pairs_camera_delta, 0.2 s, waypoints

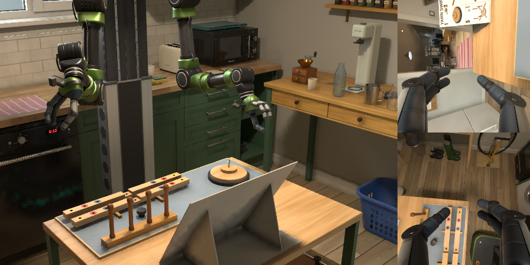R -450 -33 1536, -38 93 -3, -76 -29 58, 50, tips 0 -34 146, 12 33 147, -12 33 147. L 258 -40 1878, 38 62 -68, -13 77 63, 50, tips 0 34 145, 12 -33 147, -12 -33 147. Base. Camera 847, 0 -94 -34

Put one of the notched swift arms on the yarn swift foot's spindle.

R: position x=-33 y=-6 z=-26 rotation rx=-3.0 ry=+9.5 rz=+0.3 grip=-1 thumb thumb_x=+0 thumb_y=+0 thumb_z=+0 index index_x=+0 index_y=+0 index_z=-1 middle middle_x=+0 middle_y=+0 middle_z=-1 | L: position x=-56 y=+14 z=-54 rotation rx=+3.4 ry=+17.7 rz=-3.3 grip=+1 thumb thumb_x=+0 thumb_y=+0 thumb_z=+1 index index_x=+0 index_y=+0 index_z=+0 middle middle_x=+0 middle_y=+0 middle_z=+0
